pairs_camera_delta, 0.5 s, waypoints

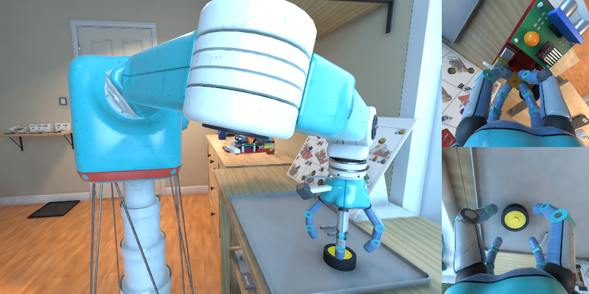R 226 174 433, 1 98 18, 47 -16 87, 76, tips 0 -45 123, 45 0 123, 0 45 123, -44 0 123. L 163 -33 902, -6 98 18, -99 -3 -16, 19, tips 0 16 122, 17 0 122, 0 -16 122, -15 0 123. Base. Camera 1111, -1 -98 -17

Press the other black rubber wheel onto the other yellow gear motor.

R: position x=+3 y=+28 z=+6 rotation rx=+0.0 ry=+0.0 rz=+0.0 grip=+1 thumb thumb_x=+0 thumb_y=+0 thumb_z=+0 index index_x=+0 index_y=+0 index_z=+0 middle middle_x=+0 middle_y=+0 middle_z=+0 ring ring_x=+0 ring_y=+0 ring_z=+0 | L: position x=+0 y=-1 z=+0 rotation rx=+0.0 ry=+0.0 rz=+0.2 grip=-15 thumb thumb_x=-1 thumb_y=-24 thumb_z=-17 index index_x=-32 index_y=-10 index_z=-24 middle middle_x=-5 middle_y=+34 middle_z=-24 ring ring_x=+34 ring_y=-8 ring_z=-27 | base forward=+0 left=+0 turn_left=+0.0
